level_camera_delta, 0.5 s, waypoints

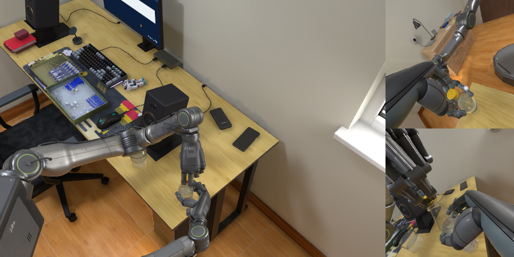R 7 1297 780, -61 34 72, 76 0 65, 51, tips 18 19 148, 26 86 149, 5 88 149, -15 89 144, -33 105 130. L 9 1195 773, 0 100 0, -8 0 100, 25, tips 18 -33 148, 29 -77 149, 6 -75 149, -11 -49 68, -26 -49 61. Camera 1415, 2 76 65, 100 -3 0

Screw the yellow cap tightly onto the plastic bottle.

R499500500500500501485t503538490i498480495m500489498r500494499l500501500 L500500500500500500514t500507500i500492500m500490500r500501503l501501503
